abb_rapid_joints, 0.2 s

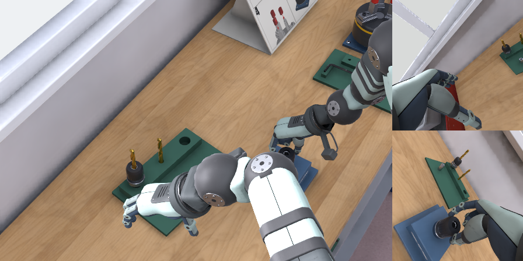R joints 148 19 -48 128 -40 10 -44, 396 -409 95, 1 0 -100, 100 0 1, 14, tips -3 20 105, 29 56 105, 6 37 58, -8 34 53. L joints 152 -2 58 84 60 -28 -4, 509 -18 347, 0 0 -100, -100 0 0, 81, tips 13 10 103, 18 -89 104, 3 -89 105, -11 -90 102. Torso joints 730. Base. Camera 258 470 1229, 23 -59 -77, -94 -35 -1
T_ROB_R: MoveAbsJ [147.8,18.8,-48.4,127.6,-39.6,9.7,-44.4], vmax, fine, tool0;
T_ROB_R: g_MoveTo 13.7;
T_ROB_R: Set_thumb [-2.9,20.1,104.8];
T_ROB_R: Set_index [28.7,55.6,105.1];
T_ROB_R: Set_middle [5.5,37.2,58.1];
T_ROB_R: Set_ring [-8.1,34.5,52.9];
T_ROB_L: MoveAbsJ [152.3,-1.6,58.3,83.8,60.3,-28.5,-4.2], vmax, fine, tool0;
T_ROB_L: g_MoveTo 80.6;
T_ROB_L: Set_thumb [12.6,10.3,103.3];
T_ROB_L: Set_index [17.8,-89.0,104.3];
T_ROB_L: Set_middle [3.3,-89.5,105.3];
T_ROB_L: Set_ring [-10.6,-90.1,102.1];
Set_torso [729.5];
Set_base [0.0,0.0,0.0];

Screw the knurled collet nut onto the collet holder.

T_ROB_R: g_MoveTo 0.0;
T_ROB_R: Set_thumb [5.1,27.1,104.8];
T_ROB_R: Set_index [23.4,46.0,103.3];
T_ROB_R: Set_middle [5.5,37.2,57.5];
T_ROB_R: Set_ring [-8.1,34.4,52.1];
Set_base [0.1,0.0,0.0];
